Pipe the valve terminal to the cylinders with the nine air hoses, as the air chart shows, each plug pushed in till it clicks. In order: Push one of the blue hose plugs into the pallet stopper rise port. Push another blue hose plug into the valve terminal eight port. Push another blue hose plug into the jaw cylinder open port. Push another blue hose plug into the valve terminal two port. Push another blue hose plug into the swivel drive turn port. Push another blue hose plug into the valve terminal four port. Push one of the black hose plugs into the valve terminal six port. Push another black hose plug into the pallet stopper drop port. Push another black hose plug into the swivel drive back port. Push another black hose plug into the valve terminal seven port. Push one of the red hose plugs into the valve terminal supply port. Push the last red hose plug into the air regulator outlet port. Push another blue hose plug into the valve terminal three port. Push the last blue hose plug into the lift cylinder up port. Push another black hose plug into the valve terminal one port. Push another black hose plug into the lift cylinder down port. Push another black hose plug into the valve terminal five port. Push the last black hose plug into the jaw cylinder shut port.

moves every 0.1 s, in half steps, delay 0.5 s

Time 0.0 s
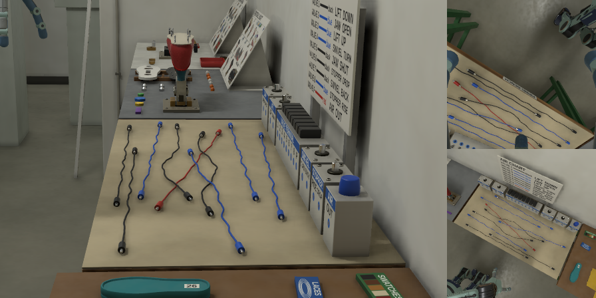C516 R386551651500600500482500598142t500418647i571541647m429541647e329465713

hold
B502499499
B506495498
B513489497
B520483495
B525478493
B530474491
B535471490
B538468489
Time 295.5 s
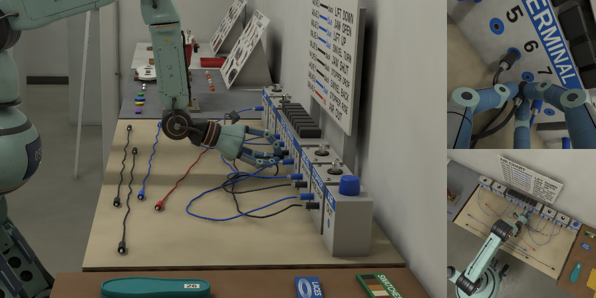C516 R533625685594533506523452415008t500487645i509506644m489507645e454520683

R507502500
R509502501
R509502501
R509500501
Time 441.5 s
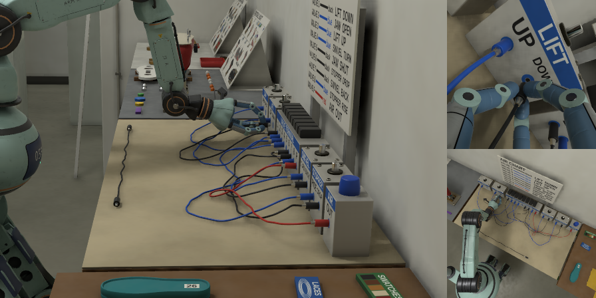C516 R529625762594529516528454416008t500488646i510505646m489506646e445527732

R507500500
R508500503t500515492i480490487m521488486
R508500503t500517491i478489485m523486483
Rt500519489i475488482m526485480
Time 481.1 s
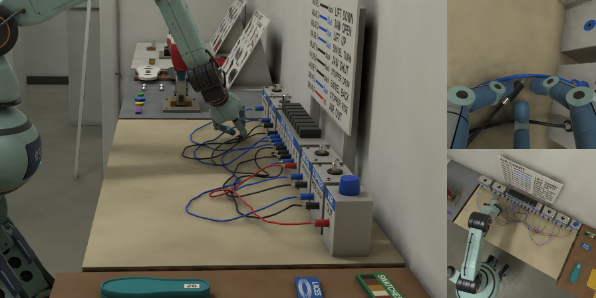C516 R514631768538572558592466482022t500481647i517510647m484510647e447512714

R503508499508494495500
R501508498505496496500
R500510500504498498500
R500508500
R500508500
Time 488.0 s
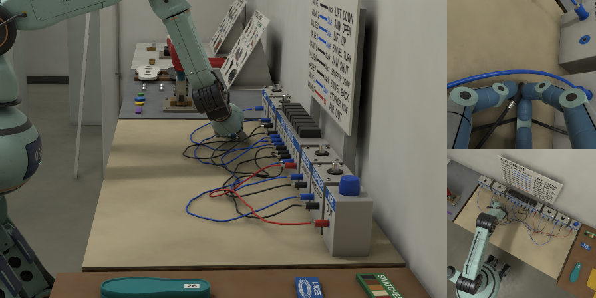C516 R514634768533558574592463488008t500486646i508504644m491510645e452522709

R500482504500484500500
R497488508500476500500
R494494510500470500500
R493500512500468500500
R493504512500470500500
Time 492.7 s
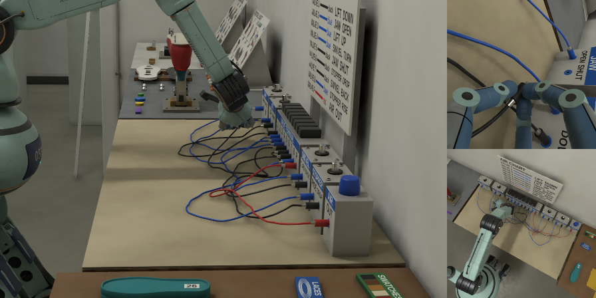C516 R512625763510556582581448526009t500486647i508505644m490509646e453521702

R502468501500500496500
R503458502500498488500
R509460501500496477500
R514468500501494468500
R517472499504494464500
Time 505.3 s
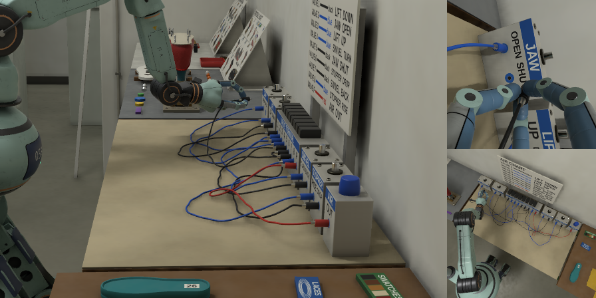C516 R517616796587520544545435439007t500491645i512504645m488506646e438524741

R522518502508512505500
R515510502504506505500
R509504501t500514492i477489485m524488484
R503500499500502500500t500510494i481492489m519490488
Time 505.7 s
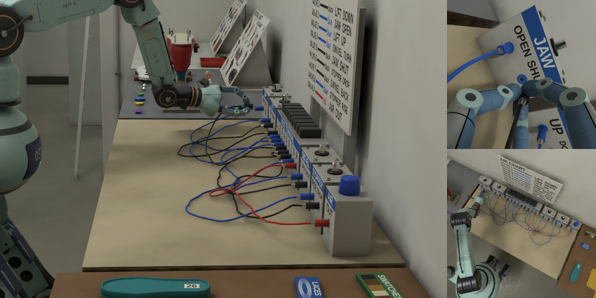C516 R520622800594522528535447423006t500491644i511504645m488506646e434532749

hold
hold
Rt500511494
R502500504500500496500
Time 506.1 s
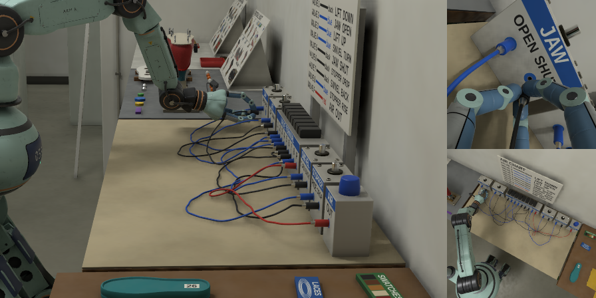C516 R524626801595525520530454416006t500492644i511504645m488505646e434538751

R504500505501502491500
R504502505500502488500
R504502505500502488500
R505500503501502491500
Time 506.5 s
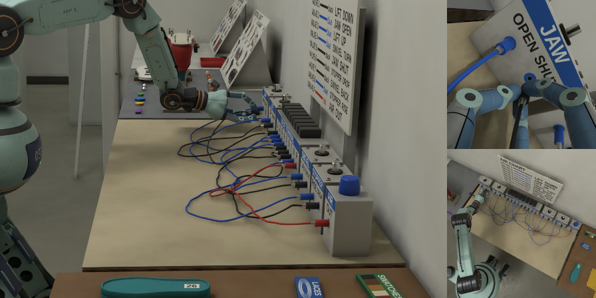C516 R524626801595525519529454416007t500491644i512504645m488505646e434539751

R506500502
hold
R502500501
hold
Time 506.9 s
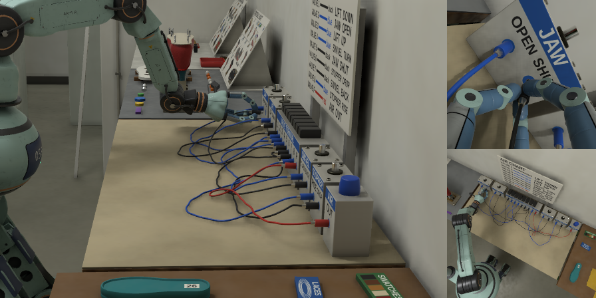C516 R525626801596520518526453416007t500491644i512504645m488505646e434542751

R500500500
hold
hold
R499498497
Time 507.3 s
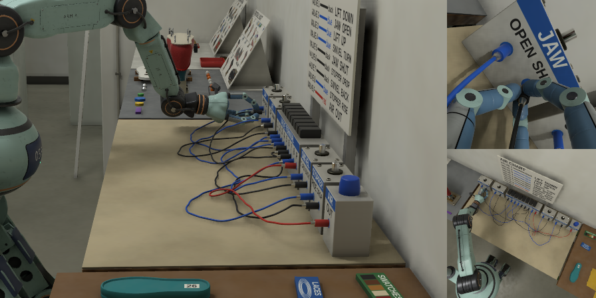C516 R526626802597516518523452415007t500491644i512504645m488505646e434545752

hold
R499500497
hold
hold
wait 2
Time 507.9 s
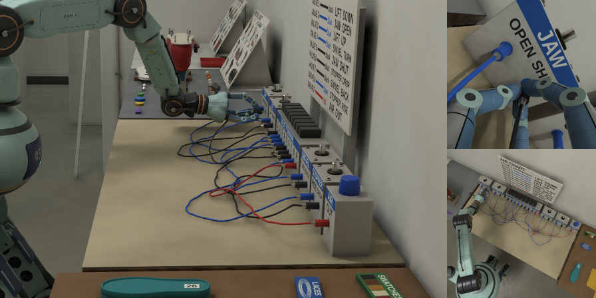C516 R526626802597516518523452415007t500491644i512504645m488505646e434545752

R502502501
R503502499500502500500
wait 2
R503500499
R504500500
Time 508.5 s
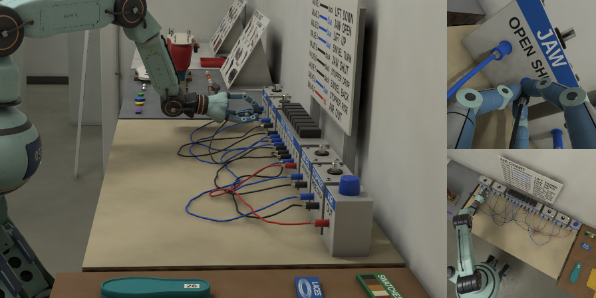C516 R526626801597516518523452415007t500491644i512504645m488505646e434545752

R506500502
R504500500
R506500499t500512493i480491487m521490487
R508500498t500514492i478490485m523489485
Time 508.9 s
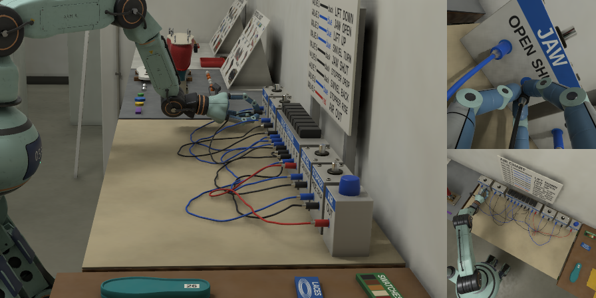C516 R527626801597516517522452415007t500491644i512504645m488505646e434545752

R508500498t500516490i475489483m526487482
Rt500517490i474488482m527487481
hold
hold
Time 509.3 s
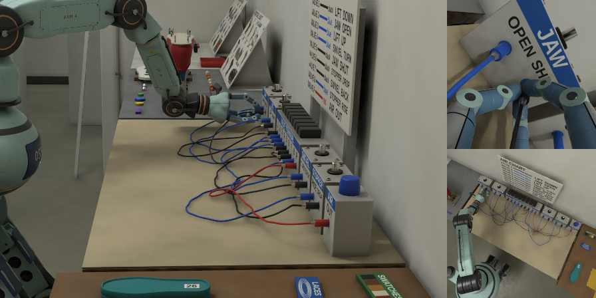C516 R527626801597516517522452415007t500491644i512504645m488505646e434546752

R509500501
R511500502
R512502500
R513502501
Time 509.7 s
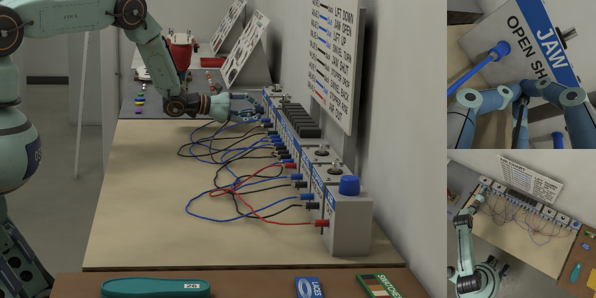C516 R528626801597516517522452415006t500492644i511504645m488505646e434546751

R516502501
R519502500
hold
hold
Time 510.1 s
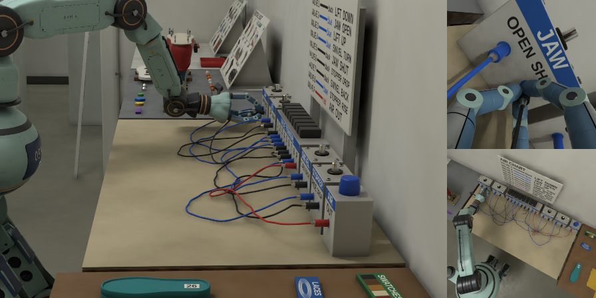C516 R528626802597516517522452415006t500492644i511504645m488505645e434546751

hold
R507500500
R506500499
R501500498
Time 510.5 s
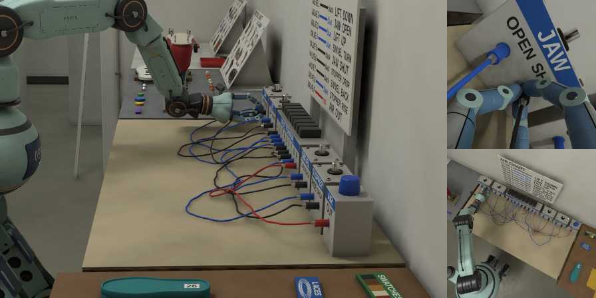C516 R530626802597516517522452415006t500492644i512504645m488505645e435547751

R498500499
R497500498
R494500498t500511494i480492488m520490488
R494500498m521490487
Rt500514492i477490485m523489484
Rt500516490i475489483m526487482
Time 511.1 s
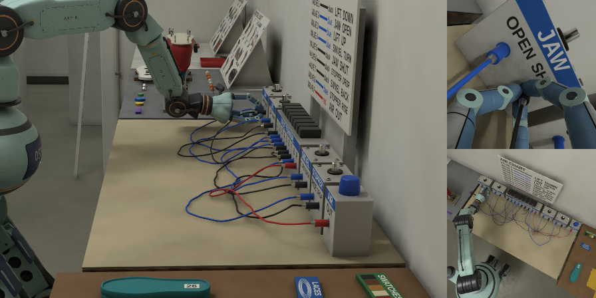C516 R529626802597516517522452415006t500492644i512503645m488505645e435547751

Rt500517489i474488481m527486480
hold
hold
R497500501t500514491i476490484m524488483
R499500502t500504497i487496493m513494492
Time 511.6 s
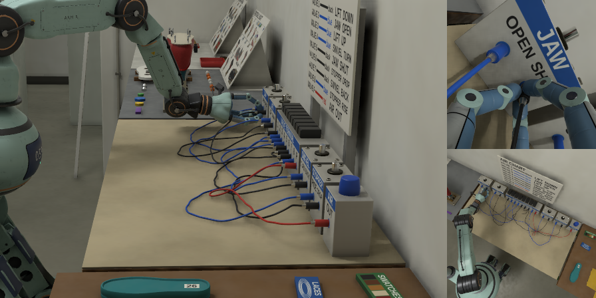C516 R529626802597516517522452415007t500491644i512503645m488505646e435546751

R493500500t500493501i500504499m500502499
R483500501t500489503i505506502m495505501
R463498498t500488502i506507501m495506500
R448490496501500503500t500493502i505506501m495505501
R450464497500504507500i503502500m497502500
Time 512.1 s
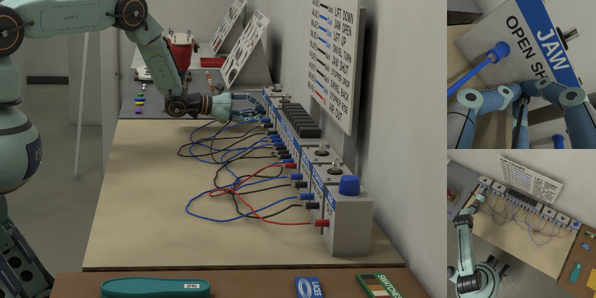C516 R529626802597516517522452415006t500492644i512504645m488505646e434547751

R459438498498508511500i501500500m499500500
R463424498498512515500t500501500i499499500
R465422495498514518500t500494500i505503500m495503500
R459428493500514519500t500483500i515509500m485508500
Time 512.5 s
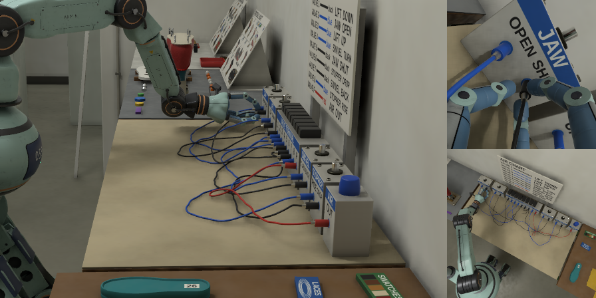C516 R524626801597516517523452415022t500480646i516509647m484510646e433542753

R453434492499514521500
R446438492497514519500i511506500
R442440494497514519500
R438444494499514521500
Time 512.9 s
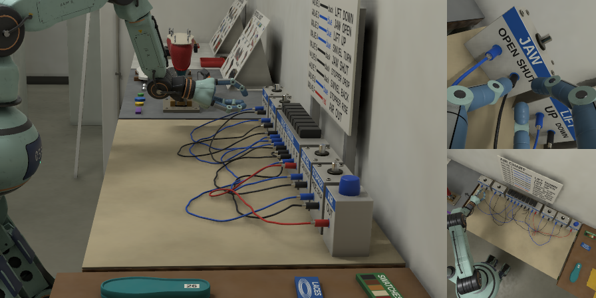C516 R515615801596523512522453414026t500479647i518510647m482511646e428527753

R436450493497512519500
R443458493498512518500
R450466492499510513500
R464478496499508509500
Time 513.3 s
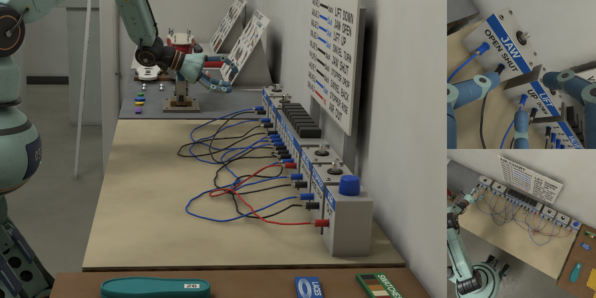C516 R503599798592538502520456413058t500463647i532519647m468518647e418505750

R478488498498506506500
hold
hold
R500500500
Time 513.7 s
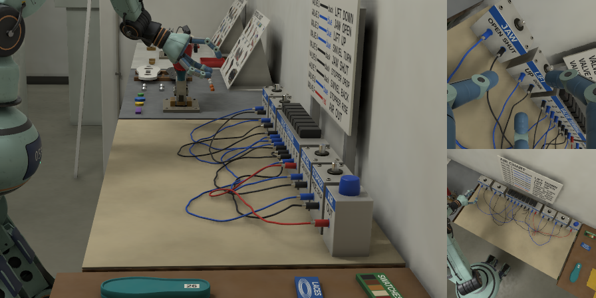C516 R491590797587549495519457412059t500463647i533519647m467519646e411495747

hold
hold
hold
hold
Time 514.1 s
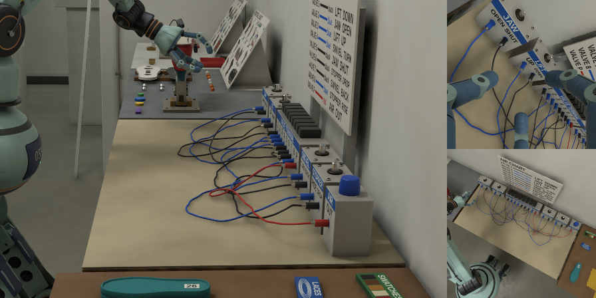C516 R486587796584553491517457411059t500463647i533519647m467519646e408492746

hold
hold
hold
hold
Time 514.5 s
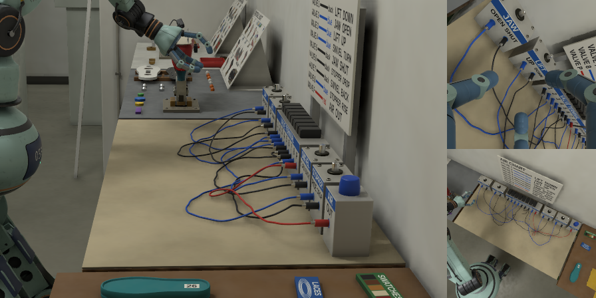C516 R486587796584553491517457411059t500463647i533519647m467519646e408492746

hold
hold
hold
hold
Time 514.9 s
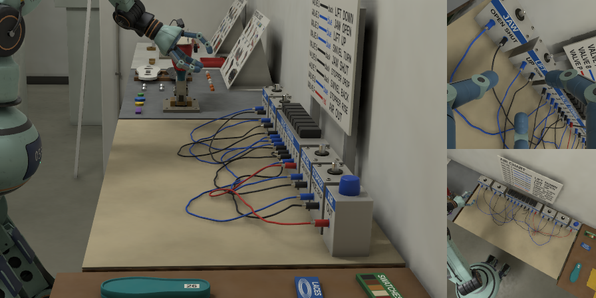C516 R486587796584553491517457411059t500463647i533519647m467519646e408492746

done
